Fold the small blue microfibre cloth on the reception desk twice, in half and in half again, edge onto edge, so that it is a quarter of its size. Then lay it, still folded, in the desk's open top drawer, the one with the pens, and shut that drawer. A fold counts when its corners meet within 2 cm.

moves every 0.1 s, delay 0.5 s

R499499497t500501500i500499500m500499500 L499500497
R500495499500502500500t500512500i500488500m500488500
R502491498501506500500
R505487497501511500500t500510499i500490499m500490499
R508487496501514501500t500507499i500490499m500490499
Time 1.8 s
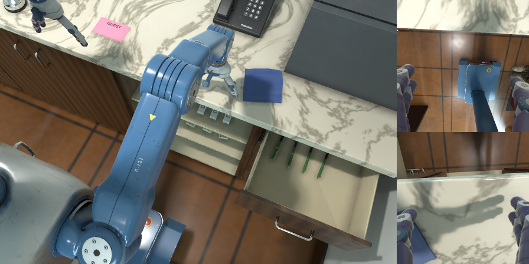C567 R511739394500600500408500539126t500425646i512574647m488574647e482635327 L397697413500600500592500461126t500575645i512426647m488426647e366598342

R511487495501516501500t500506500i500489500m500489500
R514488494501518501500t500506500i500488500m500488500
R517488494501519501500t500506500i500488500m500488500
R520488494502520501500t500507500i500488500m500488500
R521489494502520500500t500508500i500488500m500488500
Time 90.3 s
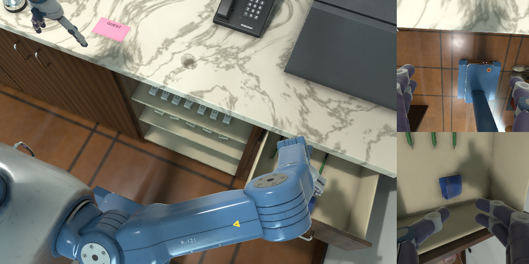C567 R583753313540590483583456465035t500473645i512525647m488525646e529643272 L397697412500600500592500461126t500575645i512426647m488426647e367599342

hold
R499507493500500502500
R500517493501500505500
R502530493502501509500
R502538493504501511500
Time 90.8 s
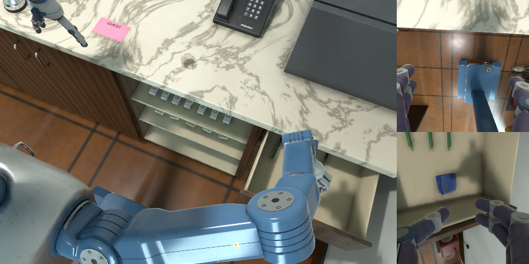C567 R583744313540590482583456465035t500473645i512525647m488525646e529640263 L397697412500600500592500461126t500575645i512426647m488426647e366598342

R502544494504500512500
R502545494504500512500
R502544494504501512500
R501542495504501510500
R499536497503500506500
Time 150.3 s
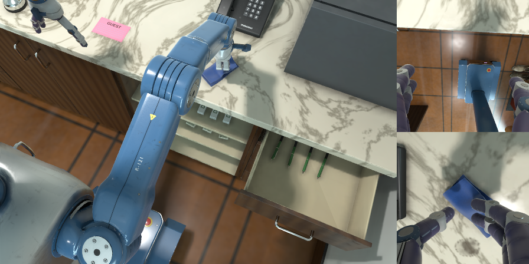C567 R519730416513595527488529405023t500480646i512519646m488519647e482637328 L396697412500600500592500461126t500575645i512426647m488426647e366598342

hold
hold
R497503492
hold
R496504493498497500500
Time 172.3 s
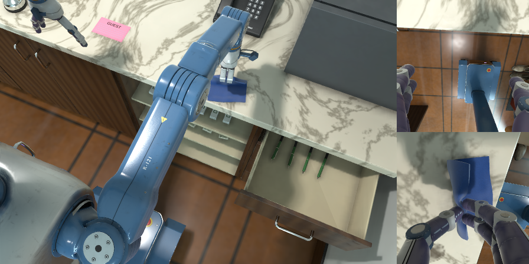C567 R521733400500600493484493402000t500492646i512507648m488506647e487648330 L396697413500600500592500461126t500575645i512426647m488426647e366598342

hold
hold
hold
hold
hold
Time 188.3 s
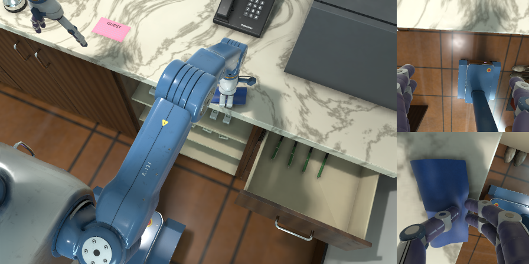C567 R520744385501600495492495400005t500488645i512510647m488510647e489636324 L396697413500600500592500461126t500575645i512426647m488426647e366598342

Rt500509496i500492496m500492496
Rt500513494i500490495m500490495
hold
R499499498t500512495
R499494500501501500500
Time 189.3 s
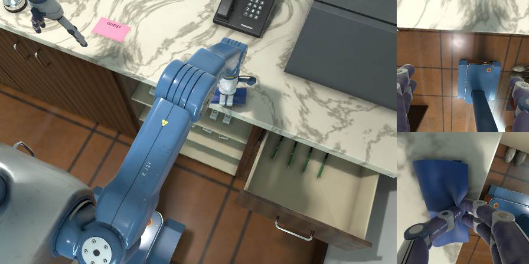C567 R520744385501600495492495400000t500490646i512505647m488505648e489636324 L396697412500600500592500461126t500575645i512426647m488426647e366598342

R498490509
R498493506500501501500
R498496502
hold
hold
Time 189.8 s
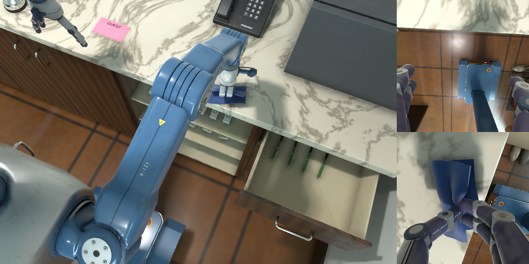C567 R520737390501600499490499401000t500490646i512504647m488505648e488634324 L396697412500600500592500461126t500575645i512426647m488426647e366598342

hold
hold
R499500490503499499500
R498502483506497499500
R498504479507497499500
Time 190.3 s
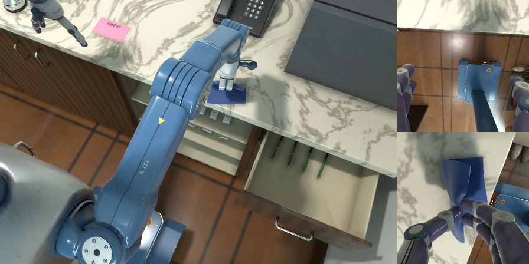C567 R520734394500600499489499401000t500490646i512504647m488505648e487636325 L396697413500600500592500461126t500575645i512426647m488426647e366598342

R498505480507498500500
R498508483506499500500
R499509487506500500500
R499510489505500500500
R499508489504500500500
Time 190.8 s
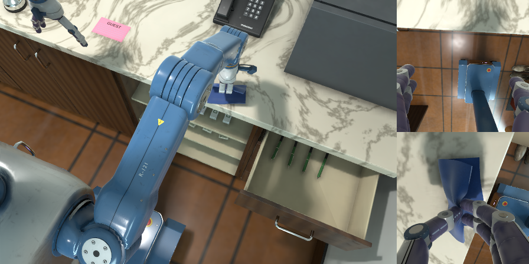C567 R520735391501600505492505400000t500490646i512504647m488505648e488632323 L396697413500600500592500461126t500575645i512426647m488426647e366598342

R499505492
R499501496501500499500
R500499498
hold
hold
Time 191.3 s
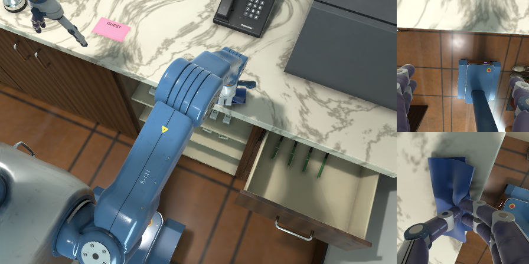C567 R519740385501599515493515401000t500490646i512504647m488505647e491626317 L396697413500600500592500461126t500575645i512426647m488426647e366598342

hold
R500499496
R500499496500499500500
hold
hold
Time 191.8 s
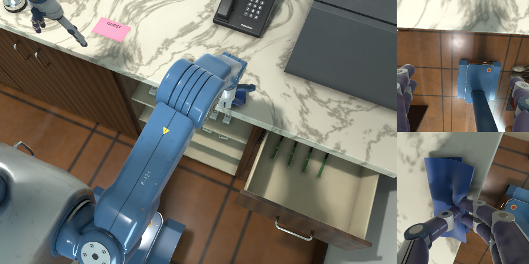C567 R519741383501599517493517402000t500490646i512504647m488504647e492625316 L396697413500600500592500461126t500575645i512426647m488426647e366598342

Ri500492496
Rt500506497i500497498m500497498
Rt500496498i500508499m500508499
Rt500489499i500516499m500515499
Rt500488500i500517500m500516500
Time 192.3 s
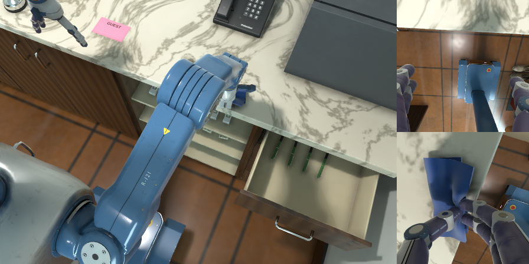C567 R519741383501599517494517402000t500490646i512504647m488504647e492625316 L396697412500600500592500461126t500575645i512426647m488426647e366598342

Ri500512500
Ri500505500m500505500
Rt500499500i500501500
R499497497
R499490496
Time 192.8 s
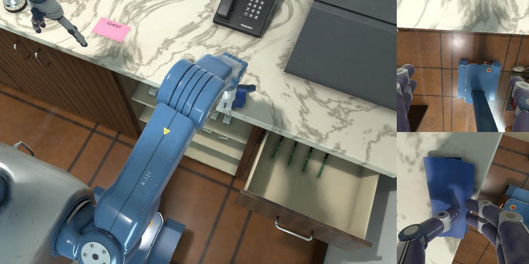C567 R519741383501599517494517402013t500483645i512514646m488513646e492625316 L396697412500600500592500461126t500575645i512426647m488426647e366598342

R500483495
R502480496500497499500
R505479498499494499500
R507485501498489498500
R509490504497484498500
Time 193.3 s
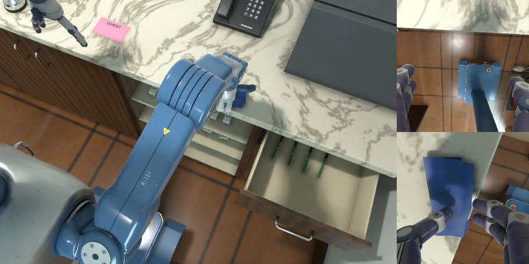C567 R519741383501599517494517402026t500478646i512521646m488521647e492625316 L396697413500600500592500461126t500575645i512426647m488426647e366598342

R509494506496482498500
R510493506496482497500
R510493506496481497500
R510493506496481497500
R510494506496482497500
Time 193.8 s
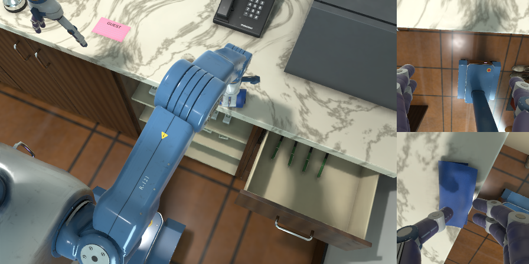C567 R521732383501599515506515401026t500478646i512521646m488521647e492621313 L396697412500600500592500461126t500575645i512426647m488426647e366598342

R510494506497483497500
R508494505497485498500
R506495502498489498500
R503497499499494499500
hold
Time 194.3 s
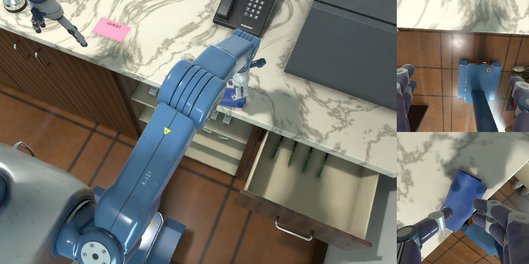C567 R527729388501600508539507408026t500478646i512521646m488521647e492626316 L396697412500600500592500461126t500575645i512426647m488426647e366598342

R499499497
hold
hold
hold
hold
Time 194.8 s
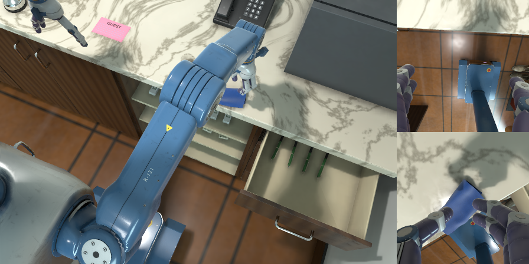C567 R530728390502600504557502418026t500478646i512521646m488521647e493630319 L396697413500600500592500461126t500575645i512426647m488426647e366598342

R499499498
hold
hold
hold
R501501496501495500500t500499500i500501500m500501500
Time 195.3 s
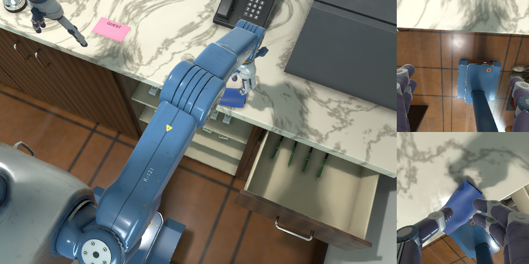C567 R530728390502600505557502418026t500478646i512521646m488521647e493631319 L396697413500600500592500461126t500575645i512426647m488426647e366598342

R502503495501490501500
R503506494501485502500
R503507494501482503500
R503508494501481503500
R502509493501481503500
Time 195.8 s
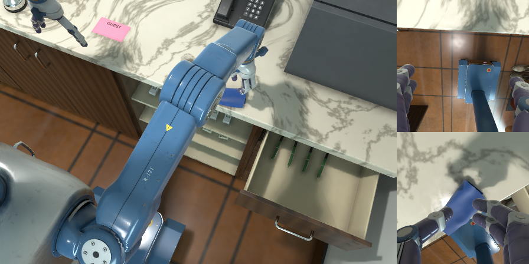C567 R530728391502600505557502418026t500478646i512521646m488521647e492631320 L396697413500600500592500461126t500575645i512426647m488426647e366598342

R502509493501481503500
R502509493500481503500
R502510492500481503500
R500510491500481503500
R499511489500481504500
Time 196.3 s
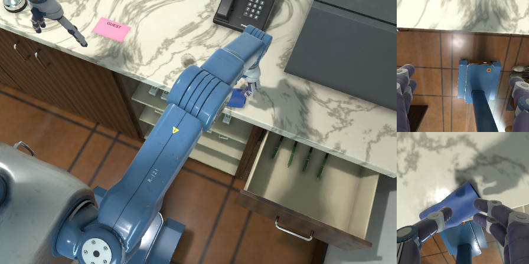C567 R532732390496600506579507438028t500477646i512522646m488522647e496634319 L396697413500600500592500461126t500575645i512426647m488426647e366598342

R499512488500481504500
R497513487499481504500
R495513487499482504500
R494517487499488504500
R494520487498494503500
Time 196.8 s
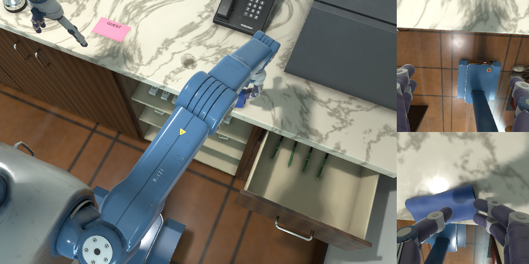C567 R533736389490599505593511466028t500477646i512522646m488522647e499640320 L396697413500600500592500461126t500575645i512426647m488426647e366598342

R494520487
R492518487
R491513487
hold
Ri500500501
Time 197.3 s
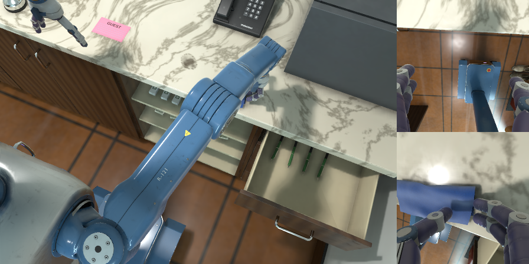C567 R535742387483599502598517497028t500477646i512522646m488522647e501647321 L396697413500600500592500461126t500575645i512426647m488426647e366598342

Ri500500501m500501501
Rt500505500i500496501m500497501
Rm500497501
Rt500505500i500495500m500496501
Rt500506500i500495500m500496500
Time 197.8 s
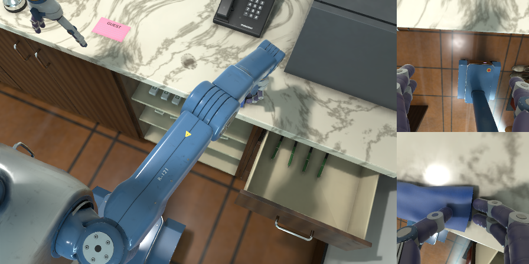C567 R535745387484599503599516498028t500477646i512522646m488521646e502651322 L396697412500600500592500461126t500575645i512426647m488426647e366598342

Rt500506500i500495500m500496500
Rt500506499i500495500m500496500
Rt500506499i500495500m500496500
Rt500506500i500495500m500496501
Rt500501500i500495500m500496501
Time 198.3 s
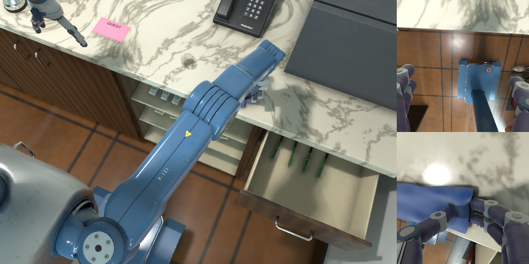C567 R535745388484599503599516498019t500481646i512517647m488517646e501651322 L396697412500600500592500461126t500575645i512426647m488426647e366598342

Ri500494499m500495500
Ri500494499m500494499
Ri500494499m500494499
Ri500494500m500494500
Ri500494500m500494500
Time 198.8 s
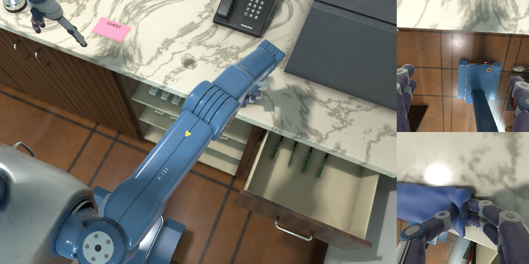C567 R535745388483599503599517498008t500486646i512511647m488512647e502651322 L396697412500600500592500461126t500575645i512426647m488426647e366598342

Ri500493499m500494499
Rm500493499
Rt500506498i500494497m500495498
Rt500510496i500492496m500493496
R491508487t500513495i500491495m500491495
